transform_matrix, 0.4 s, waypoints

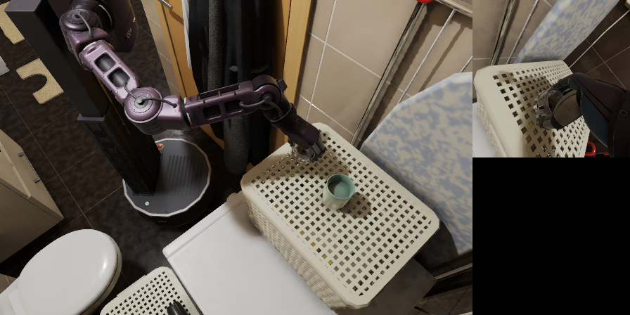R 648 -381 320, 6 -3 -100, 92 -38 7, 53, tips 14 10 105, 17 75 106, 3 76 105, -11 73 102, -23 72 91. Camera 536 -828 1011, -7 51 -86, 100 7 -4
matrix: 0.379 0.923 0.064 0.648 0.925 -0.378 -0.027 -0.381 -0.001 0.069 -0.998 0.320; gripper: 0.053; thumb: 0.014 0.010 0.105; index: 0.017 0.075 0.106; middle: 0.003 0.076 0.105; ring: -0.011 0.073 0.102; little: -0.023 0.072 0.091

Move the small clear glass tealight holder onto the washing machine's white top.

matrix: 0.496 0.866 0.065 0.521 0.868 -0.495 -0.037 -0.486 0.000 0.075 -0.997 0.321; gripper: 0.039; thumb: 0.014 0.027 0.102; index: 0.017 0.069 0.106; middle: 0.004 0.069 0.105; ring: -0.011 0.070 0.102
